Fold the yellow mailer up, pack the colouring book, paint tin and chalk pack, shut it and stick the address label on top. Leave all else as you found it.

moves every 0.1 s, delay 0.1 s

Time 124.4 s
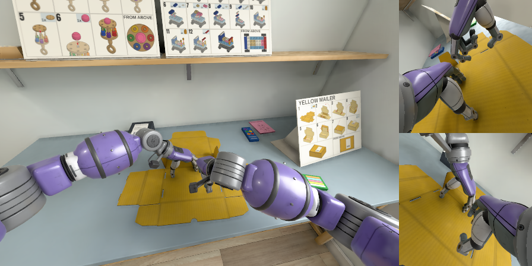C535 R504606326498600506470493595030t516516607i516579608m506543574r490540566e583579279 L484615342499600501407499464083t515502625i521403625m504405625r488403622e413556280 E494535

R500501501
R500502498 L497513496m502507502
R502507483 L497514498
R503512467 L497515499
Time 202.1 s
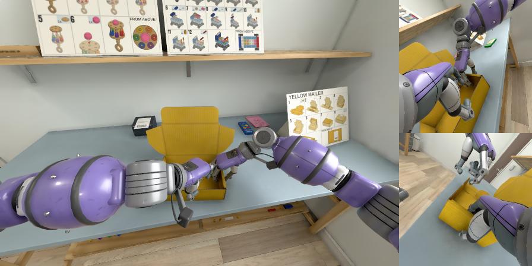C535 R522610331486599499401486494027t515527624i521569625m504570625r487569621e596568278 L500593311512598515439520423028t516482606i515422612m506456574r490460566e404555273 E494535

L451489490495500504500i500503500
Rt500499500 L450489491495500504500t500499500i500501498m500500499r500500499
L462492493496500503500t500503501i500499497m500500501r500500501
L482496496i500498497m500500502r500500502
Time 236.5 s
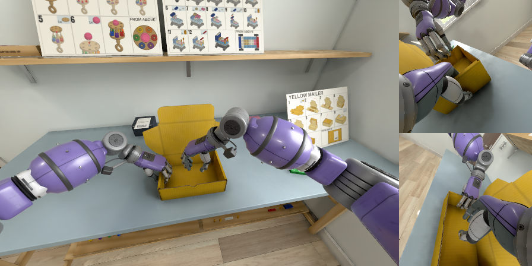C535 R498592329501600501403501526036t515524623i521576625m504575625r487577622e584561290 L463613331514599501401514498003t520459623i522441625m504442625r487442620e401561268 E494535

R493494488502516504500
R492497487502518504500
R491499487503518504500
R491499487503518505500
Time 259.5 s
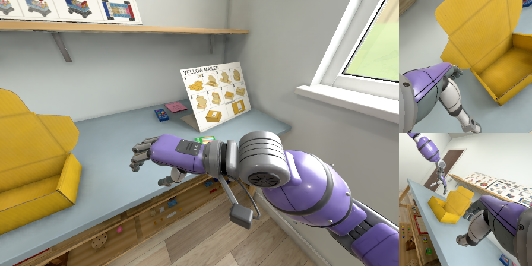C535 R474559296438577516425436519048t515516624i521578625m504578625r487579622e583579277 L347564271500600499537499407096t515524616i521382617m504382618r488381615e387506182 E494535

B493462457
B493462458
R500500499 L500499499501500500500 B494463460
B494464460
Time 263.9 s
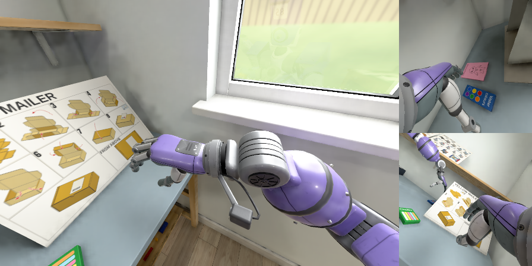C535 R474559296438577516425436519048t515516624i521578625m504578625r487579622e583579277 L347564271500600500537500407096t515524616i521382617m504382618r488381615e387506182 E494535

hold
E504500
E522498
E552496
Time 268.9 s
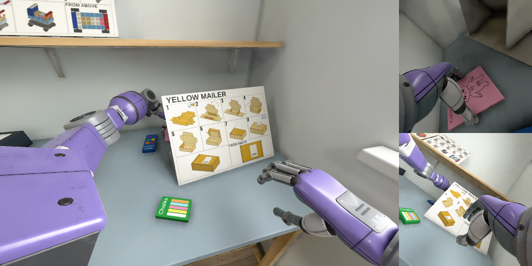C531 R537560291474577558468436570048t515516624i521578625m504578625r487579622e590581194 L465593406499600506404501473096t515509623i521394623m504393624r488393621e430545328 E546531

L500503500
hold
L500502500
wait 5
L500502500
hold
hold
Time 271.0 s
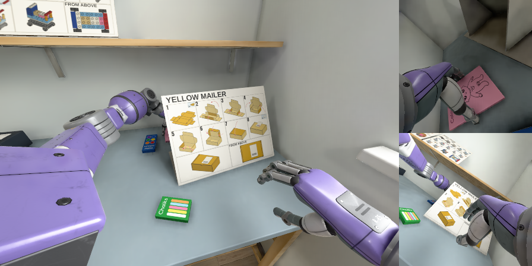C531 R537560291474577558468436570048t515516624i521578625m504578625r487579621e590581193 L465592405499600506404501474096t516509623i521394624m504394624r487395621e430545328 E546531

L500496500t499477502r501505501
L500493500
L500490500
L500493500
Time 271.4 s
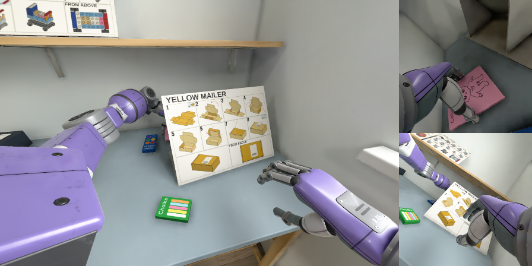C531 R537560291474577558468436570048t515516624i521578625m504578625r487579622e590581193 L465590405499600506404501474096t516509623i521394624m504394624r488395621e429544328 E546531

hold
Lt498478502i499519504m501506501
hold
L499498499
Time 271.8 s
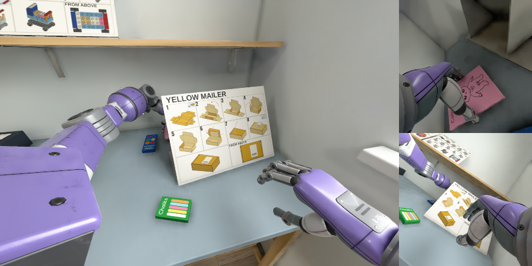C531 R537560291474577558468436570048t515516624i521578625m504578625r487579622e590581193 L465588405499600506404501473096t516509623i521394624m504394624r488395621e429543328 E546531

L493492497500497500500
L486487493500494500500
L482486488500491500500
L480489484500489500500
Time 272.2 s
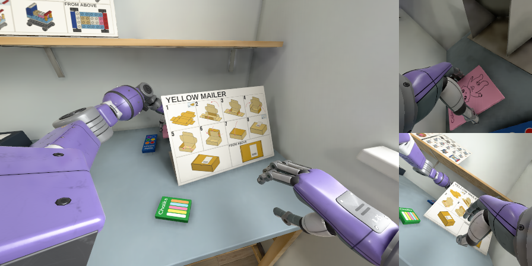C531 R537560291474577558468436570048t515516624i521578625m504578625r487579622e590581193 L462585404499600506405501469096t515509623i521394624m504394624r488395621e424542325 E546531

L480492482500489499500
L479493480500488499500
L479494479500487500500e471469472
L480494478500487500500
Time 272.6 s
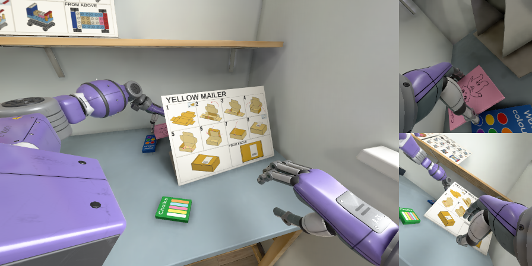C531 R537561291474577558468436570048t515516624i521578625m504578625r487579622e590581193 L453581396498600506412501453096t515509623i521394624m504394624r488395621e409530315 E546531

L482494477500488499500t498479502i500519504r500506501
L483493476499488500500
L485492476499487500500
L485492476500487500500r500501501
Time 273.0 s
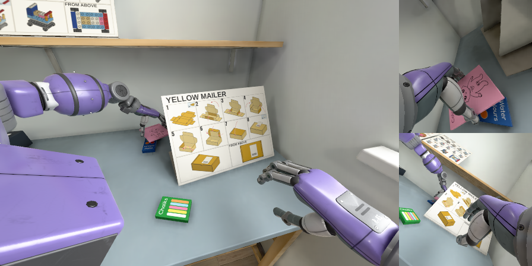C531 R537561291474577558468436570048t515516624i521578625m504578625r487579622e590581193 L445579386497600506423501437096t515509623i521394624m504393624r488397621e400518303 E546531

L486492476500487500500i499520504r500497500
L486492476499487500500
L486491475499487500500r500503501
L487489476500488500500
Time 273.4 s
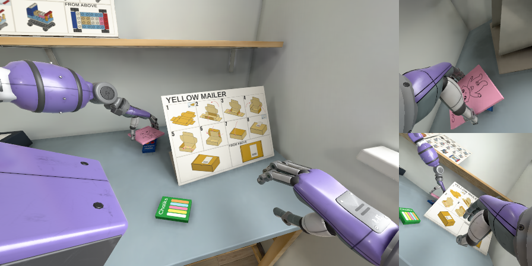C531 R537561291474577558468436570048t515516624i521578625m504578625r487579621e590581193 L439576375496600505437501422096t513508623i521394624m505393624r488396622e396505291 E546531

L488486476500488500500t501479503r500504501
L490484477499488500500
L494489486
L498496495500498500500t502476503i499520504m499509501r500501500
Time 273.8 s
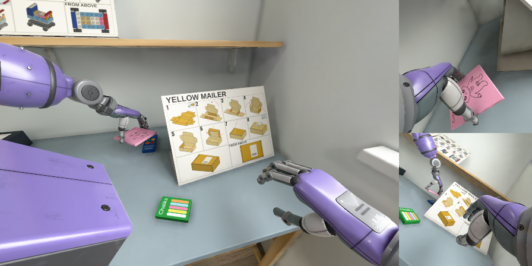C531 R537561291474577558468436570048t515516624i521578625m504578625r487579622e590581193 L434570365495600504453501412096t513510623i521395624m505394624r488398622e398492279 E546531

Lt503468504i499526504m499513501
hold
L499501499
L493509488499502499500i499523503m500509500
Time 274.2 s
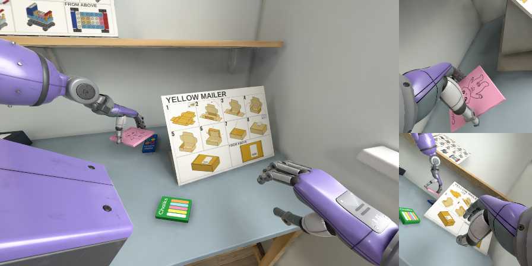C531 R537561291474577558468436570048t515516624i521578625m504578625r487579622e590581193 L433569363495600504455501411096t515512623i521398625m504397625r488399622e398491278 E546531

L486518477499504498500
L483521472499505497500
L483522471498505497500
L485522473498505498500
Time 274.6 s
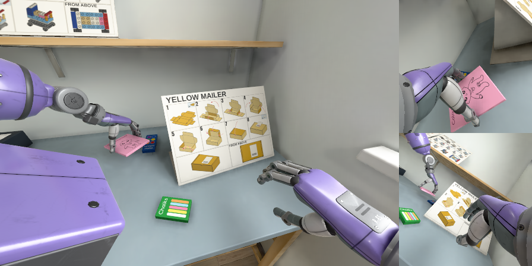C531 R537560291474577558468436570048t515516624i521578625m504578625r487579622e590581193 L428575355498600503450501413096t515512623i521398625m504397625r488399622e393497271 E546531

L487520476498504499500
L488517479498503499500
L490516481499503499500
L492516484
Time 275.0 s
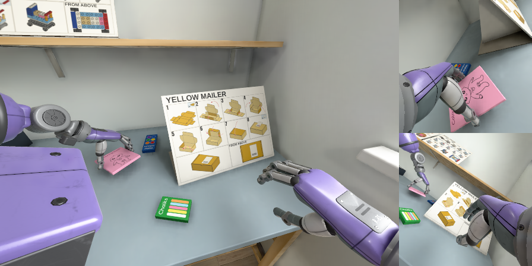C531 R537561291474577558468436570048t515516624i521578625m504578625r487579622e590581193 L422584344501600500445501416096t515512623i521398625m504397625r488399622e387506261 E546531

L495515488499501500500
L497512493500501500500
L498510496500501501500
hold
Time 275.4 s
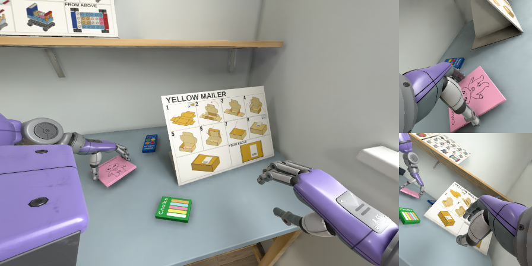C531 R537561291474577558468436570048t515516624i521578625m504578625r487579621e590581193 L420591339501600500443501418096t515512623i521398625m504397625r488398622e386510257 E546531

L500502500500500500500
hold
Lt501471505i499520503m500507501
Lt500476505i499517503m500505501
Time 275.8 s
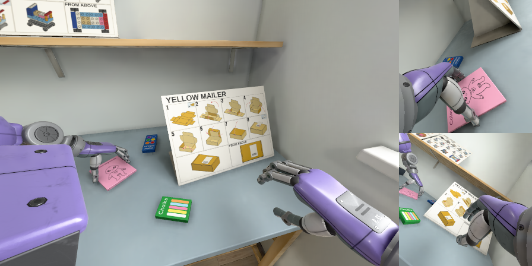C531 R537561291474577558468436570048t515516624i521578625m504578625r487579621e590581193 L420592338501600501443501418096t515512623i521398625m504398624r488397622e386510257 E546531

Lt500484504i499512503m500504501r500501500
Lt500494502i500504501m500501500
Lt500499500i500501500r500501500
Lt500500499i500499500m500499500r500499500
Lt500500499i500499500r500498500
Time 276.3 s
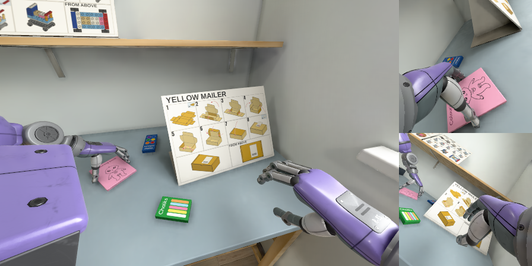C531 R537561291474577558468436570048t515516624i521578625m504578625r487579621e590581193 L420592338501600500443501418096t515514622i521398625m504397624r488398622e386510257 E546531

Lt500501500i500498500m500498500r500497500
Lt500503499m500497500r500497500
Lt500503498
Lt500501499i500497499m500497500r500499500
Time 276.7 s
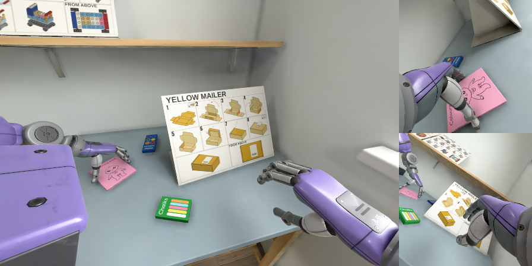C531 R537561291474577558468436570048t515516624i521578625m504578625r487579622e590581193 L420592338501600500443501418096t515517621i521395625m504394625r488394622e386510257 E546531

Lt500497502r500499499
Li500497499m500498499r500498499
Lt500501500i500496498m500496498r500495497
Lt500502498
Lt500502498i500497498
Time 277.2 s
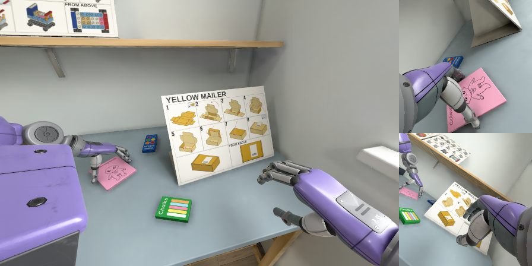C531 R537561291474577558468436570048t515516624i521578625m504578625r487579622e590581193 L420592338501600500443501418096t515516622i521392623m504391624r487391620e386510257 E546531

Lt500501499i500495498
hold
Lt500502499i500493496m500498499r500498499
Lt500504498i500496497m500496498r500496498
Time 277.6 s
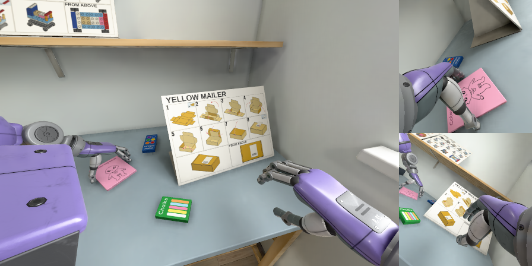C531 R537561291474577558468436570048t515516624i521578625m504578625r487579622e590581193 L420592339501600500443501418096t515517620i521389622m504388623r487388619e386510257 E546531

Li500498498
Li500497498
Li500497497
Li500496497
Li500496497
Li500496497
Li501496497
Li501496497
Li501496497
Li500496497
Li500496497
Li500496497
Li500496497
Li500496497
Li500496497
Li500496497
Li500497497
Li500497497
Li501496497
Li501496497
Li500496497
Li500496497
Li500496497
Li500496497
Li500496497
Li500496497
Li501496497
Li501496497
Li500496497
Li500496497
Li500496497
Li500497497
Li500497497
Li500496497
Li501496497
Li501496497
Li500496497
Li500496497
Li500496497
Li500496497
Li500496497
Li500496497
Li501496497
Li501496497
Li501496497
Li500496497
Li500496497
Li500497497
L500499500i500497498m501501500
L500491500t500503498i500491494m501497497r500497498
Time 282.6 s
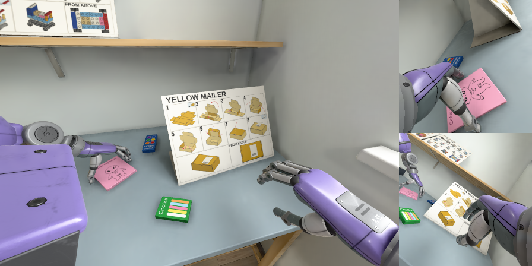C531 R537561291474577558468436570048t515516624i521578625m504578625r487579622e590581193 L420592339501600500443501418096t515521618i521389622m503385621r487384617e386510257 E546531

L500484500i500490494
L500488500m500497498
L500496500
hold
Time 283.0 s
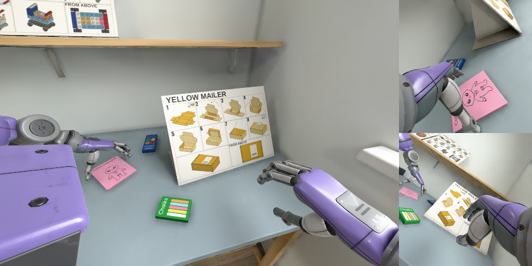C531 R537561291474577558468436570048t515516624i521578625m504578625r487579622e590581194 L420588339501600500443501418096t515524617i521384619m504382618r487382615e386509255 E546531

L500500500i501496497
Li501496497
hold
L500496500i500496497
L500491500i500496497
L500489500i500496497
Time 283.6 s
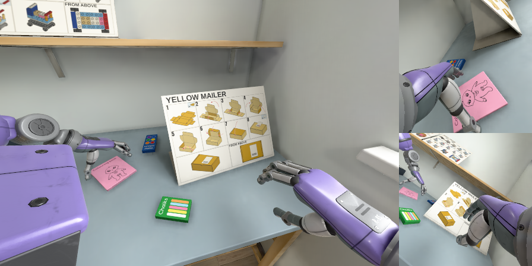C531 R537561291474577558468436570048t515516624i521578625m504578625r487579622e590581193 L420587338501600500443501418096t515524616i521383619m504382618r487382615e386508255 E546531

L501489500i500496497
L503488499500502499500i500497497e493524489
L501488500500501500500i500497497e486562484
L497489501i500497497e489564488
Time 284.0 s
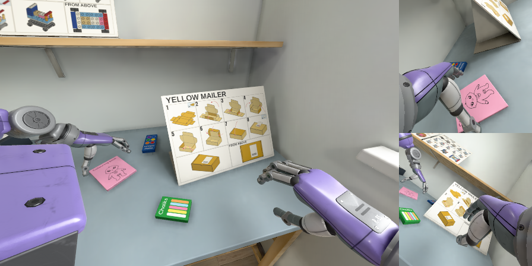C531 R537561291474577558468436570048t515516624i521578625m504578625r487579622e590581193 L420582338501600500442501419096t515524616i521383619m504382618r487381615e385512252 E546531

L498488501500498501500i500496497e496538497
L500477501e499511500
L500465500500500500500
L500472500
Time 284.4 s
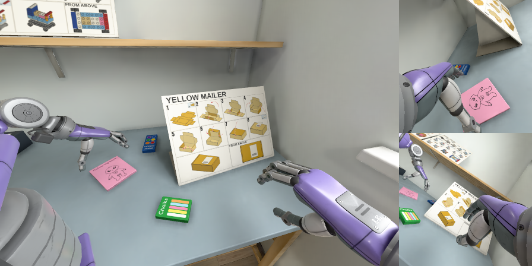C531 R537561291474577558468436570048t515516624i521578625m504578625r487579622e590581193 L420575339500600501443501418096t515524616i521383619m504382618r487381615e383530249 E546531

L500488500
hold
hold
hold
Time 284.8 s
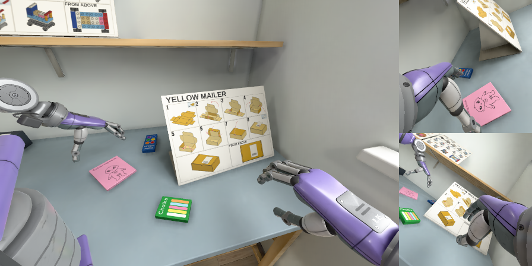C531 R537560291474577558468436570048t515516624i521578625m504578625r487579622e590581193 L420568338501600501443501418096t515524616i521383619m504382618r487381615e383527250 E546531

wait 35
Li501497497
Lt500498501i501500499m500502501
Lt500494504i500505502m500505503r500503502
Lt503491506i500508504m500509506r500507504
Lt502490505i500507503m500510506r500508505
Lt499493503r500508505
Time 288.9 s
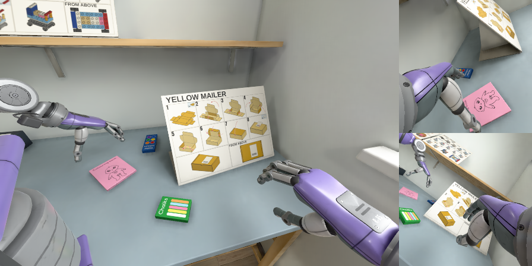C531 R537560291474577558468436570048t515516624i521578625m504578625r487579622e590581193 L420568338501600501443501418096t516519620i521391623m504387621r487385617e383527250 E546531

Lt498497501
hold
hold
L507501516500507500500t500498501i500502501m500502500r500503500
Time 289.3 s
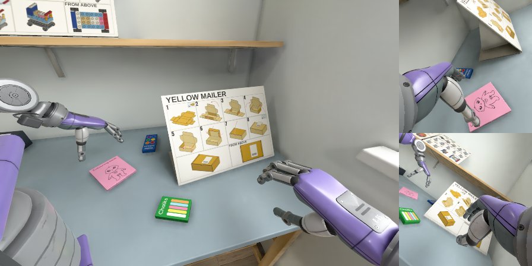C531 R537560291474577558468436570048t515516624i521578625m504578625r487579622e590581193 L420568338501600501443501418096t515512623i521394624m504394625r487392622e383527250 E546531

L513503533500515500500t500496501m500503500r500503500
L516505540500517500500t500493502i500501500m499500500r500504500
L515504538500517500500t500487503i500504501m500502500r500505500
L515504538500517501500t500497500i500504500m500505500
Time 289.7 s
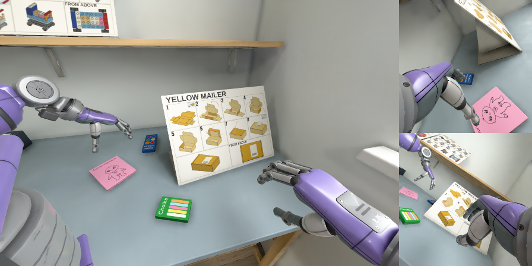C531 R537560291474577558468436570048t515516624i521578625m504578625r487579621e590581193 L424569350501600500430501429096t515509624i521397625m504396625r488396622e383529264 E546531

L515504539500517501500t500499499i500506500r500505500
L515504539500517500500t500502499m500505500
L515504538501517500500t500497500i500503500m500502500r500505500
L515504538501517501500t500486501i500508501m500505500r500503500
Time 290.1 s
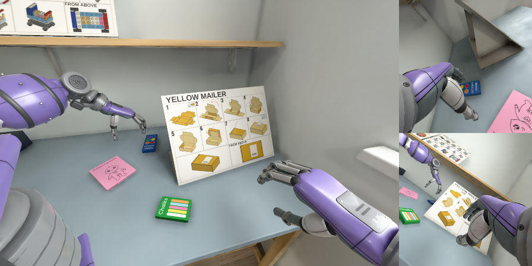C531 R537560291474577558468436570048t515516624i521578625m504578625r487579622e590581193 L431570367501600499413500450087t515503625i521403625m504401625r488402622e389530288 E546531

L515504538500516501500t500497500i500505500r500504500
L515504539500516500500t500500499m500505500
L513503535501515500500t500499500i500502500m500502500
L509502522501510501500t500490500i500506500m500503500
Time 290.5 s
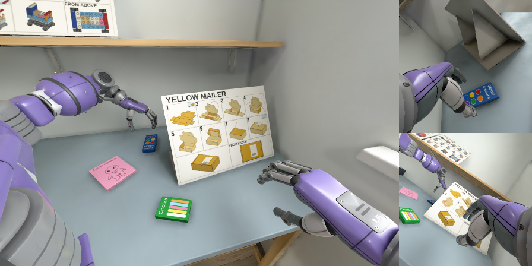C531 R537560291474577558468436570048t515516624i521578625m504578625r487579622e590581193 L437572384501600499404501474075t515497625i521409625m504406625r488407622e403532309 E546531

Lt500501500i500499500m500501500
hold
L499500500
hold
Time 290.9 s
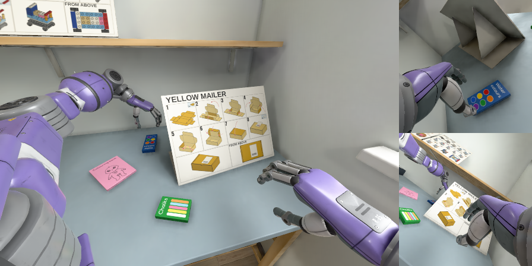C531 R537560291474577558468436570048t515516624i521578625m504578625r487579621e590581194 L439572389500600500402500483072t515496625i521410625m504408625r488407622e410532317 E546531

L500503499
L501514490
L503527481
L503534480
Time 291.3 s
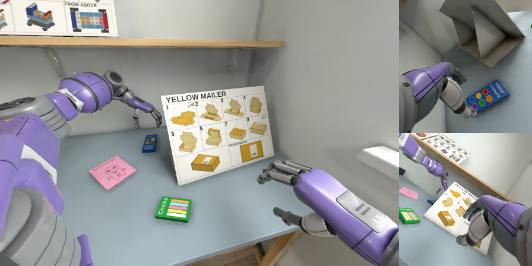C531 R537560291474577558468436570048t515516624i521578625m504578625r487579622e590581193 L440575388500600500402500482075t515498625i521409625m504408625r488407622e408532315 E546531

L503535484t500499500i500501500m500501500r500502500
L502527491t500497500i500503500
L500518497t500499500m500502500
L500511500m500501500r500503500
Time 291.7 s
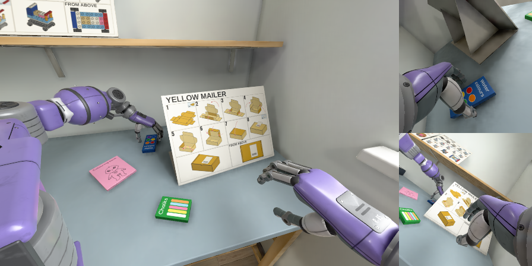C531 R537560291474577558468436570048t515516624i521578625m504578625r487579622e590581193 L441589381500600500402500482073t515497625i521410625m504409625r488409622e403532309 E546531

L500508500t500493500i500504500m500503500
L500505500t500501500i500501500m500501500
Lt500494500i500504500m500503500
Lt500494500m500504500
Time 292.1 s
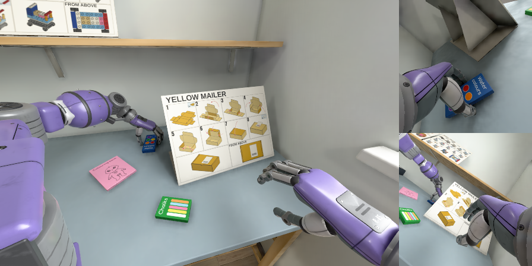C531 R537560291474577558468436570048t515516624i521578625m504578625r487579622e590581194 L441592381500600500402500482067t515494625i521413625m504410625r488411622e403533310 E546531

Lt500492500i500505500r500503500
Lt501485499i500509500m500506500
Lt501483499i500510500m500507500r500505500
Lt501484498i500510499m500508499
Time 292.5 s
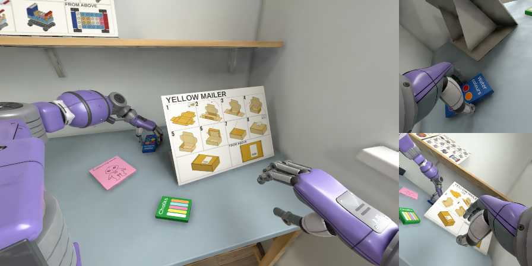C531 R537560291474577558468436570048t515516624i521578625m504578625r487579622e590581194 L441592381500600500402500482054t515486625i521419625m504415625r488414622e403532310 E546531

Lt500491499m500506500r500510500
L500503500t501490499i500511499
Lt501487498i500511499r500502500
Lt501485498r500501499
